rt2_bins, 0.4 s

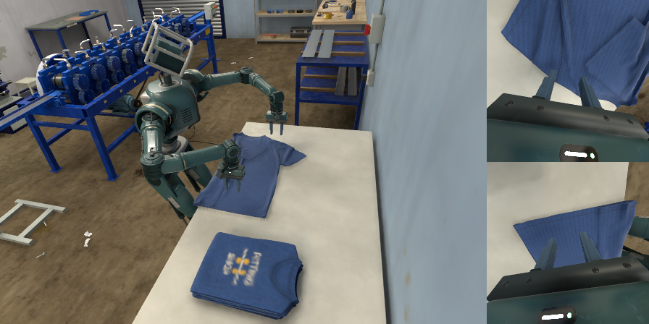R 420 -311 929, -5 0 -100, -100 0 5, 45. L 518 199 925, -2 0 -100, -100 0 2, 44. Base. Camera 812 -1296 1817, -26 77 -58, 96 27 -7

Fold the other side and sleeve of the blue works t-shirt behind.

0 151 127 121 128 122 128 152 159 113 120 129 126 128 153 128 128 128
